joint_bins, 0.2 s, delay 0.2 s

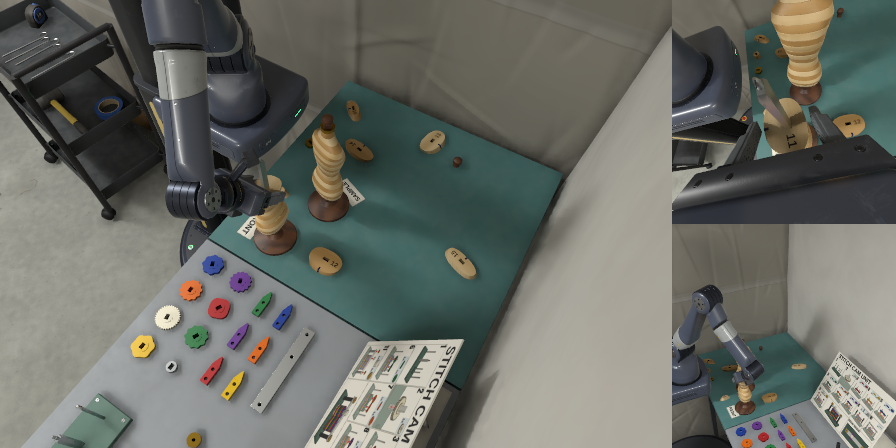R joints 56 41 97 23 83 22, 293 -188 195, -2 71 -71, 100 3 0, 71. Torso joints 590. Base. Camera 727 -592 986, -28 44 -85, 84 55 1

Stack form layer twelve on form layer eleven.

129 127 115 125 142 131 164 128 128 128 128
